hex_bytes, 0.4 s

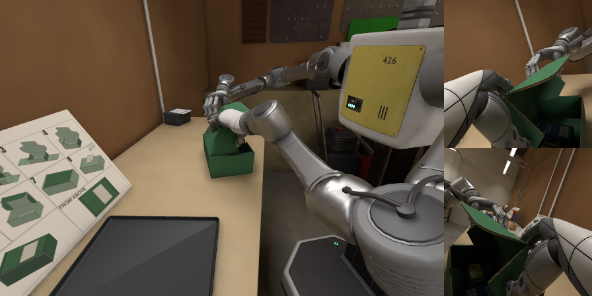R -21 265 832, 2 80 -60, -50 -51 -70, 56, tips 13 14 134, 24 88 135, 6 86 135, -11 87 132. L 10 270 673, -17 81 57, 70 50 -51, 75, tips 11 -5 134, 25 -97 136, 6 -96 135, -11 -97 131. Camera 1263, -2 43 90, 100 4 0

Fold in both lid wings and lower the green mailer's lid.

8207A084375C74375F7D07FB80880C80E7FE80180080080080080080082185C85089973D8AF4978008037F1800800800800800800800800800
